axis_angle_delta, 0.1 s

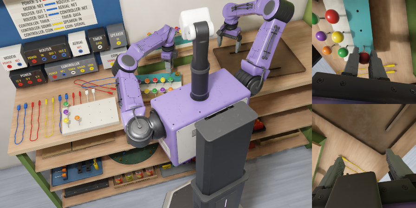R 441 -440 171, 0 0 -100, -90 -44 0, 94. L 504 -110 135, -1 1 -100, 68 -73 -1, 24. Base. Camera -591 426 1159, 64 -25 -73, -46 -89 -9

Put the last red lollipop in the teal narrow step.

right position: 0.0 0.0 0.0; rotation: 0.15 -0.54 -0.82 0.1; gripper: 9.4
left position: 0.0 0.1 -0.8; rotation: -0.78 -0.42 -0.46 0.1; gripper: 1.8
base: 0.0 0.0 0.0
